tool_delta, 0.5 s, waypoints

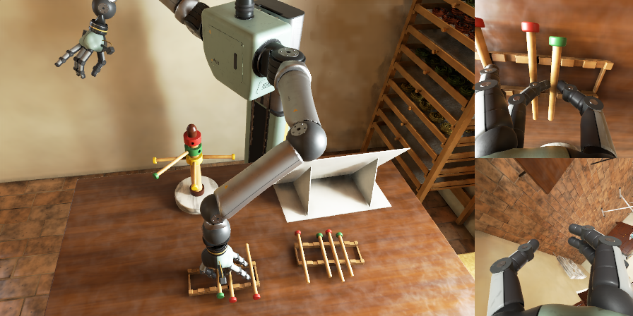R -527 633 1124, -38 87 -31, -44 -47 -76, 48, tips 0 -34 145, 23 32 146, 0 31 147, -23 102 129. L -39 998 543, 0 100 0, -99 0 -14, 7, tips 0 13 145, 23 -89 140, 0 -11 146, -23 -89 140. Base. Camera 1036, 1 68 73, 100 -2 0

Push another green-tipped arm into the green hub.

R499500500500500500501t500500500i500500501m500500500r500500500 L500500460500500500493t500490496i500501501m500516493r500508505 B500500500
